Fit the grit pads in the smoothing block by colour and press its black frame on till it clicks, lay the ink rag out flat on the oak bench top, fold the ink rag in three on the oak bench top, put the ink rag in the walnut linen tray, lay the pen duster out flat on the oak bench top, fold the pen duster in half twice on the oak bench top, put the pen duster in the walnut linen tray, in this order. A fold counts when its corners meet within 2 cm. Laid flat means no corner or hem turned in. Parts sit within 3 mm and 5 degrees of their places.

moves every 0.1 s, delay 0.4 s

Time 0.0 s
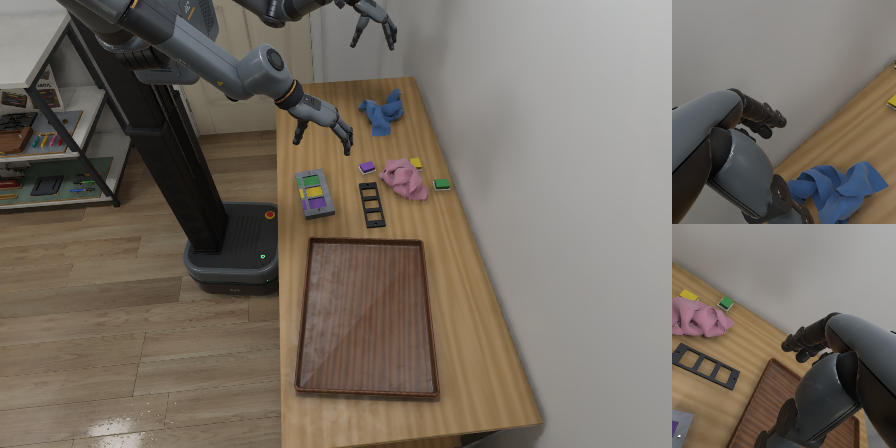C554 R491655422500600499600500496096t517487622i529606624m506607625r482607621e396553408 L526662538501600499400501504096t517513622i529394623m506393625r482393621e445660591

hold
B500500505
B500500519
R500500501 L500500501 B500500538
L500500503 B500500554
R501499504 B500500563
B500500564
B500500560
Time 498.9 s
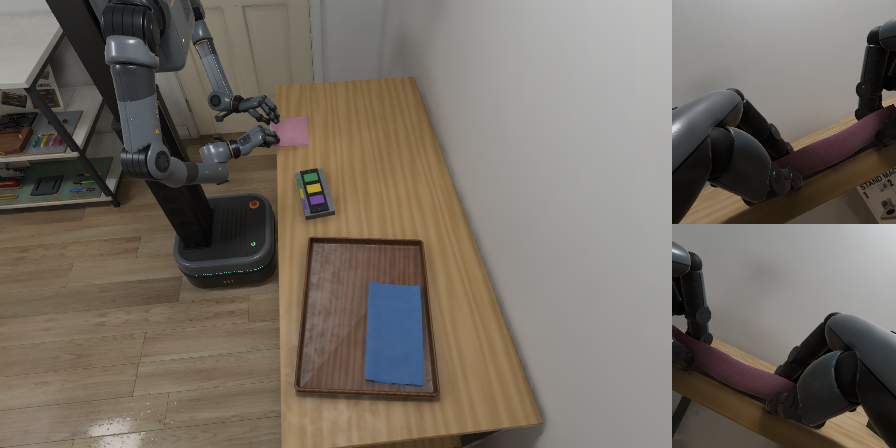C554 R443733511566561544563423512000t517535625i524552625m506551626r487540564e383668420 L441734536574560470437578499000t517465624i524448625m506449626r487460563e364671616

Lr500499498
Rr500501498 Lr500499498
Rr500501498
Lr500499499
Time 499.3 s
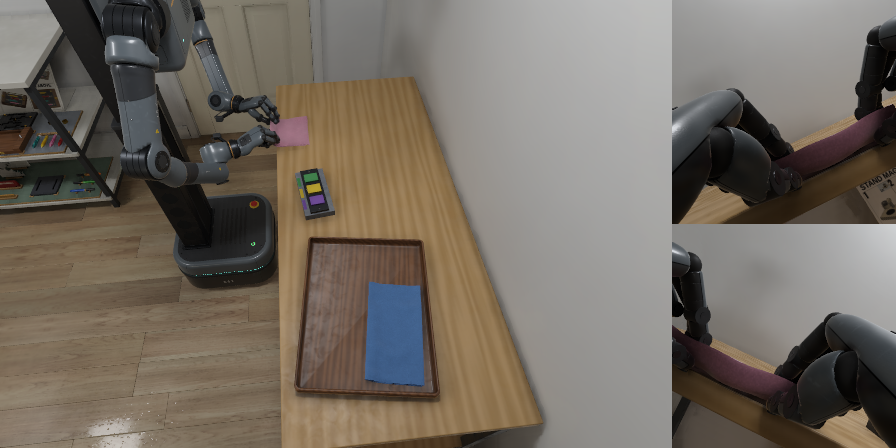C554 R443733511566561544563423512000t517535625i524552625m506551626r487540560e383668420 L441734536574560470437578499000t517465624i524448625m506449626r487460559e364671616

Rr500501499
Lr500499499
Rr500502499
hold
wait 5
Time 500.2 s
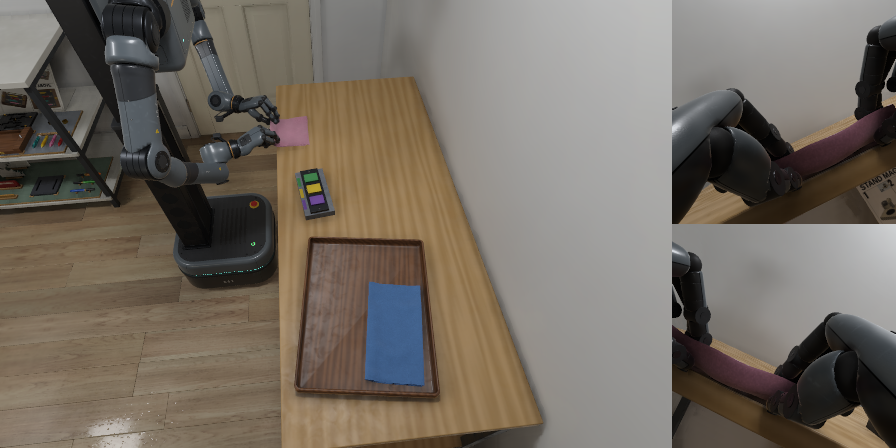C554 R443733511566561544563423512000t517536625i524552625m506551626r486543556e383668420 L441734536574560470437578499000t517465624i524448625m506449626r486458556e364671616

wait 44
R499501500
R499500500 L500500500
R500499500 L500498500
R501498500 L501497500
R502496500 L502495500
R503493501500500501500 L503493500500500501500
R504490501500500502500 L504491500499500502500
R505488501500500503500 L505489499499500503500
R506488501500500504500 L507487499500500504500
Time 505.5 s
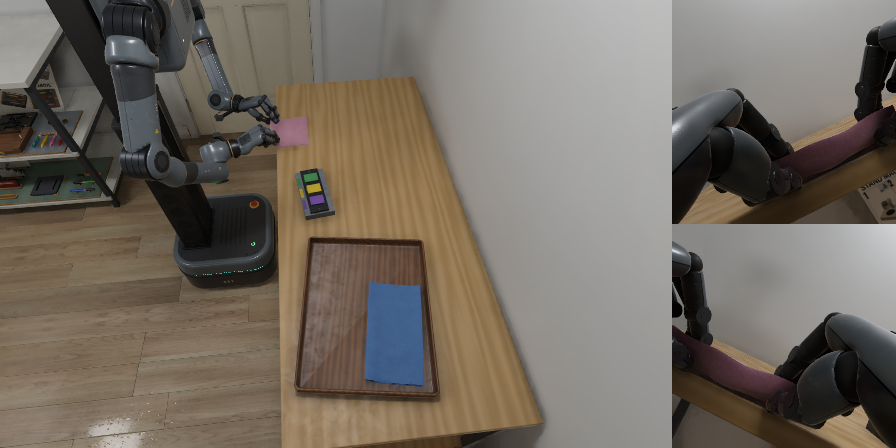C554 R443733511566561544563423512000t517536624i524552625m506550626r486543556e383668419 L441733536574560470437577499000t517465624i524448625m506450626r486458556e364671617

R509487501500500504500 L509486500500500504500
R511486501500500505500 L511486500499500505500
R514485501499500506500 L514486501499500506500
R516485501499500506500 L516486502500500506500
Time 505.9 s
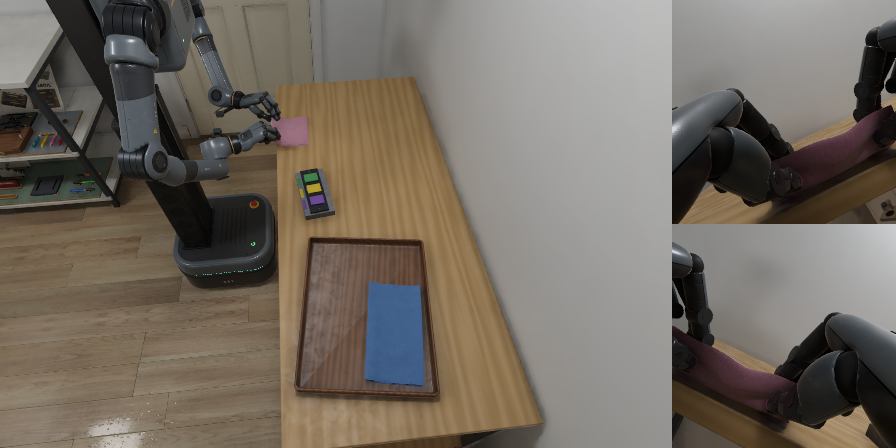C554 R445729511564563544565425512000t517536624i524552625m506550626r486543556e383666417 L443730536572562469435576498000t517465624i524448625m506450626r486458556e363669618

R516486501500500506500 L516486502500500505500
R517486501500500506500 L517486503499500505500
R517487502500500506500 L517486502499500506500
R517486502499500506500 L517486502500500506500
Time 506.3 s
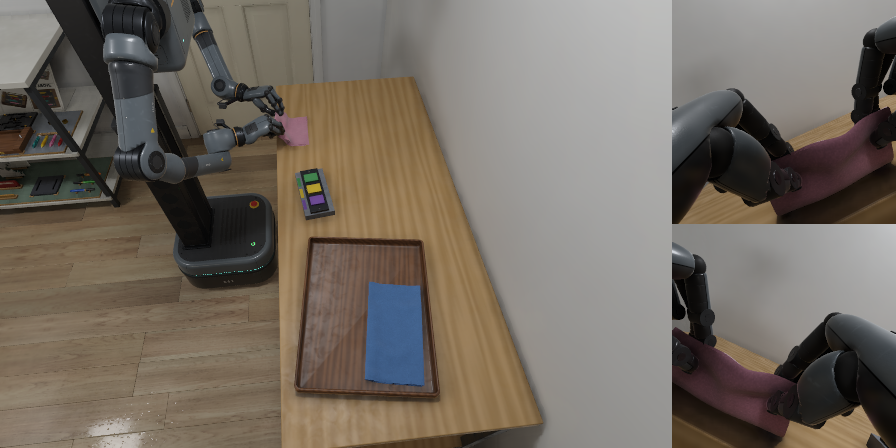C554 R449723512559568543571431513000t517536624i524552625m506550626r486543556e383664414 L447724536567567469429570497000t517465624i524448625m506450626r486458556e363667621

R517487502499500506500 L516487502500500506500
R517487501499500506500 L517487502499499506500
R518487501500500505500 L518486502499499506500
R517487502500500506500 L518486501499500506500
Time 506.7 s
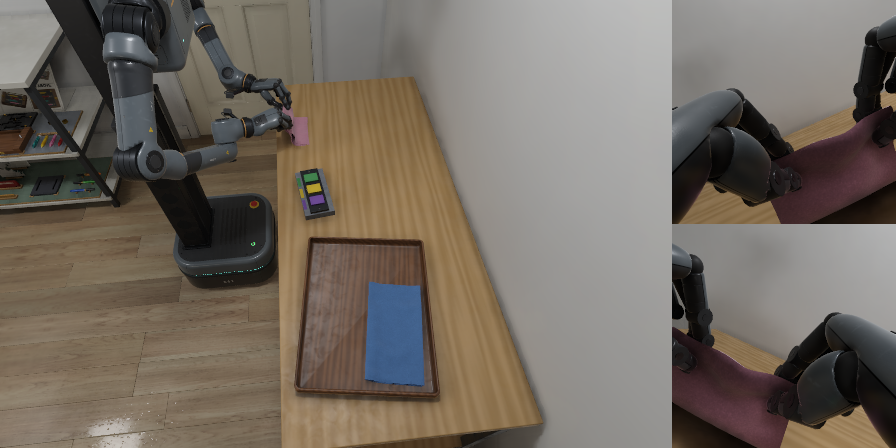C554 R456717513552574543577438513000t516536624i524552625m506550626r486543556e384662413 L454718537561572468423564497000t517465624i524448625m506450626r486458556e364666623

R517487502499500506500 L517487502500500506500
R517486502499500506500 L517487502500500506500
R517487501499501506500 L516486502500500506500
R516487501499501506500 L516486502500500506500
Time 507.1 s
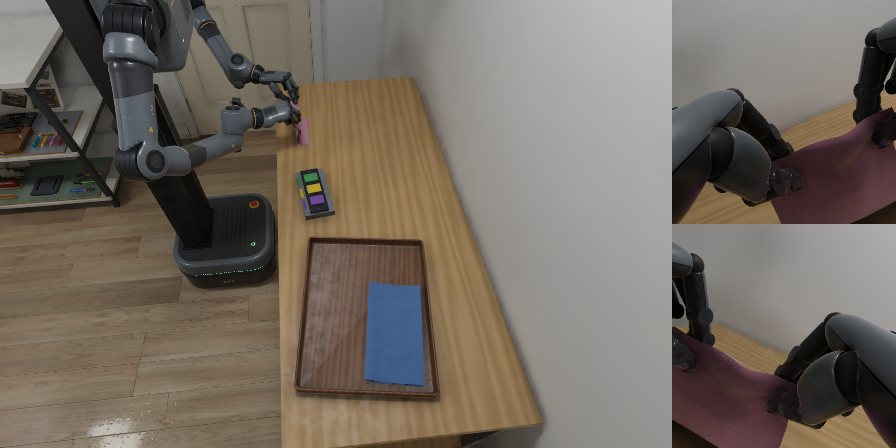C554 R464712513545579542582445514000t516536624i524552625m506550626r486543556e385662413 L461713538554577467417556496000t517465624i524448625m506450626r486458556e365666623

R515486502499500506500 L516486502499500506500
R500500500500500500500 L500500500500500500500
hold
hold
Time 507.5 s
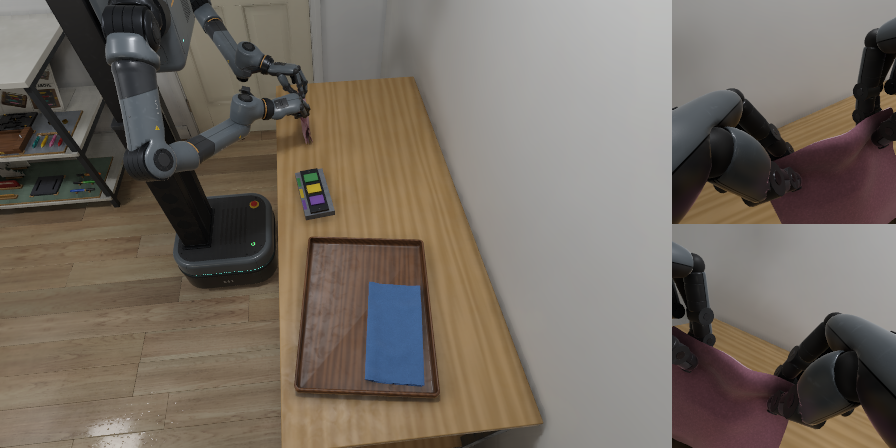C554 R471707514538583541587453515000t516536624i524552625m506550626r486543556e391662413 L468707539547582467413548496000t517465624i524448625m506450626r486458556e370666624

hold
hold
hold
hold
